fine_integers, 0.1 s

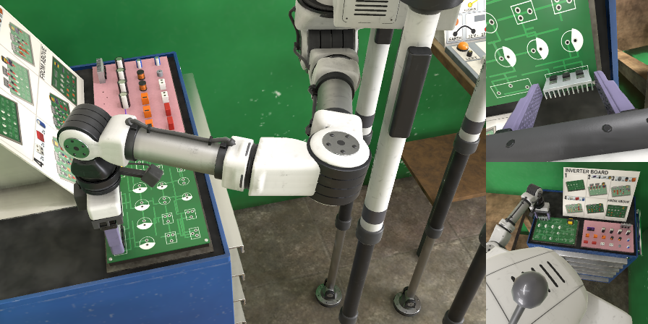R 598 359 1010, 0 0 -100, -32 95 0, 71. Base. Camera 308 914 1732, 8 -71 -70, -100 -10 -2
59788,35917,101000,5090,-30977,7,7098,0,0,0

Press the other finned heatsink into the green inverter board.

59725,35841,102600,5086,-30967,9,7098,-11,6,0
